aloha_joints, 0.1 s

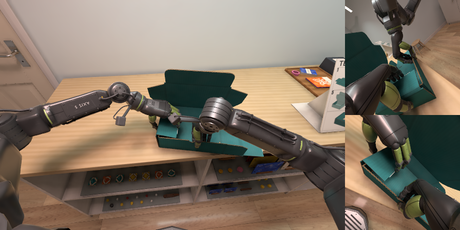R joints 65 21 -71 110 48 -97 66, 426 -10 903, -24 -5 -97, 95 20 -24, 0, tips 17 40 122, 23 54 125, 4 53 124, -12 51 120, -27 53 110. L joints 65 53 -73 100 -70 46 129, 475 114 919, 11 -26 -96, -16 95 -28, 70, tips 15 -3 124, 21 -89 126, 4 -88 126, -12 -89 121, -28 -91 109. Torso joints 411. Base. Head 12 46. Camera 101 17 1382, 68 14 -72, 20 -98 0
[1.140, 0.922, -1.282, 1.749, -1.214, 0.805, 2.252, 0.73, 0.015, -0.003, 0.124, 0.021, -0.089, 0.126, 0.004, -0.088, 0.126, -0.012, -0.089, 0.121, -0.028, -0.091, 0.109, 1.131, 0.363, -1.247, 1.914, 0.842, -1.696, 1.154, 0.00, 0.017, 0.040, 0.122, 0.023, 0.054, 0.125, 0.004, 0.053, 0.124, -0.012, 0.051, 0.120, -0.027, 0.053, 0.110, 0.411, 0.000, 0.000, 0.000, 0.201, 0.801]

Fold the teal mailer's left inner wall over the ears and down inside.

[1.140, 0.921, -1.282, 1.747, -1.212, 0.805, 2.250, 0.70, 0.015, -0.006, 0.124, 0.021, -0.089, 0.126, 0.004, -0.088, 0.126, -0.012, -0.089, 0.121, -0.028, -0.091, 0.109, 1.136, 0.347, -1.241, 1.867, 0.874, -1.698, 1.129, 0.00, 0.019, 0.065, 0.110, 0.020, 0.040, 0.118, 0.004, 0.048, 0.122, -0.012, 0.051, 0.121, -0.027, 0.053, 0.110, 0.411, 0.000, 0.000, 0.000, 0.200, 0.800]
